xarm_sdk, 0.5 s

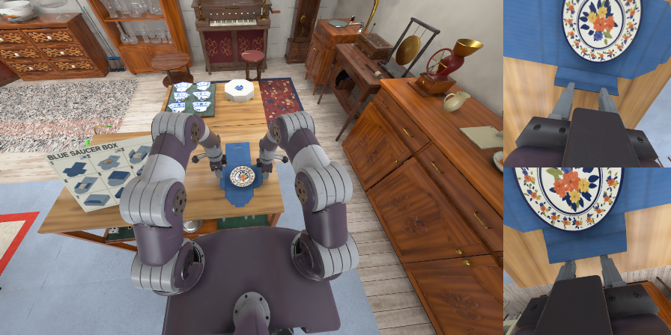R 479 -111 36, 0 0 -100, 100 0 0, 47. L 481 121 75, 0 0 -100, -100 0 0, 47. Base. Camera 10 -5 799, 55 -4 -83, -8 -100 0
right.set_servo_cartesian([478.7, -111.1, 35.5, 180.0, 0.1, 90.0])
right.set_gripper_position(425)
left.set_servo_cartesian([481.0, 121.3, 75.1, 180.0, 0.1, -89.9])
left.set_gripper_position(422)
base.move(0.0, 0.0, 0.0)

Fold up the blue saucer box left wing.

right.set_servo_cartesian([480.3, -111.2, 18.9, 180.0, 0.0, 90.0])
left.set_servo_cartesian([481.9, 114.3, 54.4, 179.9, 0.0, -89.9])
left.set_gripper_position(425)
base.move(0.1, -0.1, 0.0)
